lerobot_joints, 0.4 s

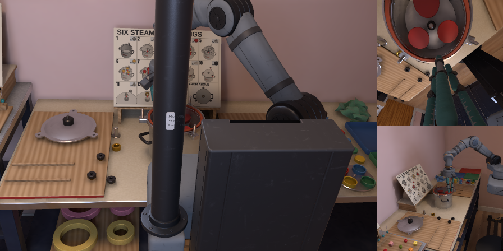R joints 61 -99 44 79 -16 66 21, 475 141 190, -2 2 -100, -3 -100 -2, 26. Torso joints 808. Base. Camera -601 215 864, 83 -12 -54, -10 -99 7
{"j1.pos": 60.9, "j2.pos": -99.3, "j3.pos": 44.5, "j4.pos": 79.5, "j5.pos": -16.2, "j6.pos": 66.0, "j7.pos": 21.4, "grip.pos": 21, "t1.pos": 808.3, "forward.pos": 0.0, "left.pos": 0.0, "turn_left.pos": 0.0}

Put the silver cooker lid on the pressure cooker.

{"j1.pos": 58.4, "j2.pos": -98.0, "j3.pos": 40.2, "j4.pos": 79.3, "j5.pos": -19.6, "j6.pos": 71.3, "j7.pos": 21.8, "grip.pos": 21, "t1.pos": 808.3, "forward.pos": 0.0, "left.pos": 0.0, "turn_left.pos": 0.0}
